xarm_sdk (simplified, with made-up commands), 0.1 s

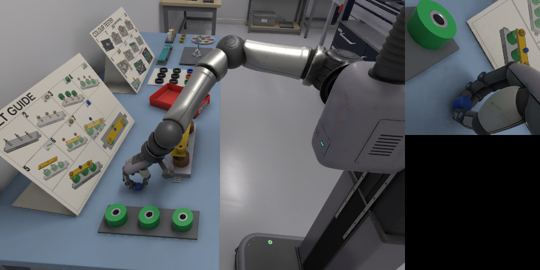R 580 24 820, -1 -1 -100, 99 17 -1, 11, tips 13 26 104, 20 51 105, 5 49 105, -8 36 47. Base. Camera 374 466 1396, 5 -77 -64, -100 -9 3
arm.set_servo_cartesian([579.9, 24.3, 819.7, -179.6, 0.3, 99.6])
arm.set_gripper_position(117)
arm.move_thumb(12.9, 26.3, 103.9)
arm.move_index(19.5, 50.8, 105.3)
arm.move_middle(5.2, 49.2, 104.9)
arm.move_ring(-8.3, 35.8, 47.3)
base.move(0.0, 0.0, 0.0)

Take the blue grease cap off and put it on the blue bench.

arm.set_servo_cartesian([580.8, 25.4, 812.0, -179.8, 0.2, 99.6])
arm.set_gripper_position(2)
arm.move_thumb(13.9, 40.3, 99.9)
arm.move_index(18.5, 40.8, 102.3)
arm.move_middle(5.2, 44.1, 102.9)
arm.move_ring(-8.3, 36.3, 46.8)
base.move(-0.1, -0.1, 0.0)
